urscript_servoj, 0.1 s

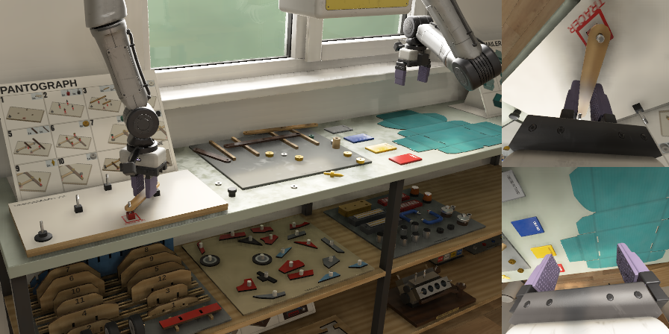R joints -36 17 35 133 34 -106 -12, 165 -447 189, 0 0 -100, 0 -100 0, 94. L joints -47 87 -46 103 -13 -15 54, 3 553 57, 0 0 -100, 73 69 0, 21. Torso joints 500. Base. Camera -1130 929 600, 80 -47 -38, -50 -87 2
servoj([-0.6203, 0.3025, 0.6113, 2.3153, 0.5877, -1.8562, -0.2128]) # right
rq_move(0) # right
servoj([-0.8269, 1.5146, -0.8070, 1.7902, -0.2317, -0.2640, 0.9436]) # left
rq_move(199) # left
set_torso([0.500])
set_base([0.000, 0.000, 0.0000])

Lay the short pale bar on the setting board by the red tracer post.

servoj([-0.8063, 1.4958, -0.8165, 1.7722, -0.1952, -0.2583, 0.8954]) # left
rq_move(255) # left
set_base([0.000, 0.000, 0.0002])
